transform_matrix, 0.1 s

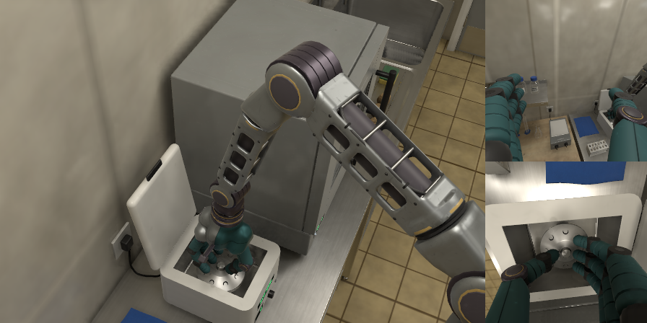R 332 -741 148, 4 -5 -100, 65 -76 7, 31, tips 0 -31 232, 37 28 235, 0 28 235, -37 28 235. L 582 1 821, 51 -85 -7, -85 -52 5, 202, tips 0 120 232, 37 -117 234, 0 -117 234, -37 -117 234. Camera 633 119 1572, -26 -63 -74, -94 34 3
right matrix: 0.758 0.651 0.039 0.332 0.652 -0.756 -0.054 -0.741 -0.005 0.066 -0.998 0.148; gripper: 0.031; thumb: 0.000 -0.031 0.232; index: 0.037 0.028 0.235; middle: 0.000 0.028 0.235; ring: -0.037 0.028 0.235
left matrix: 0.080 -0.854 0.514 0.582 -0.035 -0.517 -0.855 0.001 0.996 0.050 -0.072 0.821; gripper: 0.202; thumb: 0.000 0.120 0.232; index: 0.037 -0.117 0.234; middle: 0.000 -0.117 0.234; ring: -0.037 -0.117 0.234

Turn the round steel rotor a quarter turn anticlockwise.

right matrix: 0.497 0.866 0.061 0.333 0.868 -0.495 -0.041 -0.742 -0.005 0.074 -0.997 0.146; thumb: 0.000 -0.032 0.232
left matrix: 0.079 -0.853 0.515 0.582 -0.034 -0.519 -0.854 0.001 0.996 0.050 -0.070 0.821
